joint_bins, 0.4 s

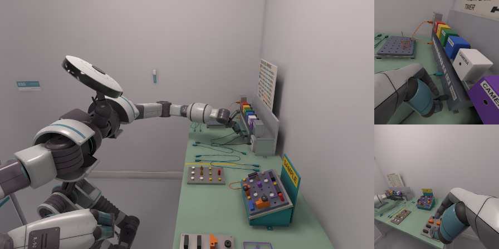R joints 118 118 -68 110 149 -73 -5, 397 -534 407, -6 70 -71, 97 21 13, 13, tips 22 34 153, 23 81 155, 8 54 93. L joints 76 69 -48 90 36 -73 135, 816 659 52, 62 -10 -77, 11 -97 21, 6, tips 22 -39 153, 23 -77 155, 9 -54 92. Torso joints 392. Base. Camera 653 -847 786, -15 91 -40, 99 14 -4

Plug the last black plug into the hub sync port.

128 128 128 128 128 128 128 28 128 128 128 128 128 128 128 128 128 127 129 128 130 128 128 129 0 128 125 128 128 132 128 128 128 128 128 128 128 128
